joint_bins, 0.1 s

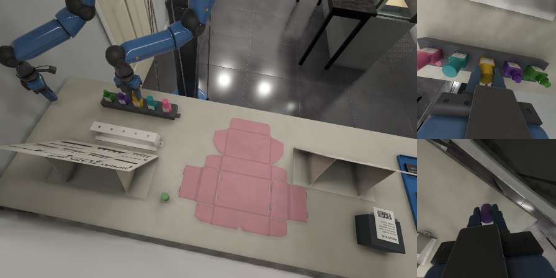R joints 39 20 63 0 -83 6, 448 -512 63, 0 0 -100, -70 -71 0, 28. L joints -47 16 76 0 -92 47, 390 -114 100, 0 0 -100, 0 -100 0, 28. Torso joints 845. Base. Camera 892 282 827, -44 -3 -90, -18 98 6

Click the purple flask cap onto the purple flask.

128 128 128 128 128 128 51 128 128 127 128 129 128 125 128 128 128 128
